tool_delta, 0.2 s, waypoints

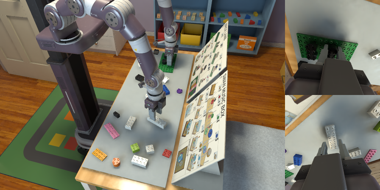R 13 805 684, 1 100 0, -62 0 -79, 39. L 117 838 1133, 0 100 0, -24 0 -97, 31. Base. Camera 873, -4 70 71, 100 6 0

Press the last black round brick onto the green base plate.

R501499500500500500500 L500500506500500500471 B500500500
